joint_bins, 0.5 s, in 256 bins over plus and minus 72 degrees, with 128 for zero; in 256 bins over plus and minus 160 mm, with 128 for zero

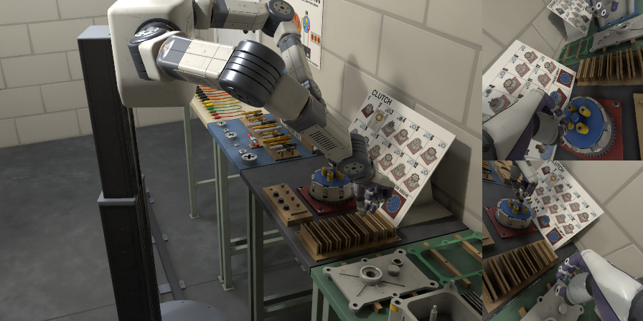R joints 103 51 -145 90 -38 13 129, 566 -298 1022, 0 0 -100, 71 70 0, 10, tips 15 34 124, 23 59 125, 6 59 126, -10 40 66, -21 39 59. L joints 80 27 -118 99 32 -42 77, 535 38 980, 0 0 -100, -88 48 0, 0, tips 10 -38 122, 18 -45 121, 6 -43 66, -10 -40 59, -21 -40 53. Torso joints 900. Base. Camera 291 -1412 1746, -2 89 -46, 100 1 -2

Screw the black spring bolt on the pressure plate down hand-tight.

128 129 128 129 128 128 128 27 128 128 128 128 128 128 128 128 128 128 128 128 128 128 128 128 128 129 129 127 126 130 39 127 133 129 126 119 129 128 128 131 128 128 131 128 129 132 128 128 128 128
